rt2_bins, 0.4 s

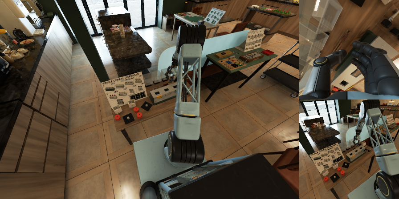R 777 -296 156, 8 7 -99, -77 -62 -11, 14, tips 0 -20 176, 30 18 178, 0 18 178, -30 17 178. Base. Camera 10 181 938, 57 -18 -80, -30 -96 0

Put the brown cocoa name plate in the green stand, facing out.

0 138 132 110 131 125 80 231 128 128 128 128 128 128 128 128 128 128 128 128 128 128 128
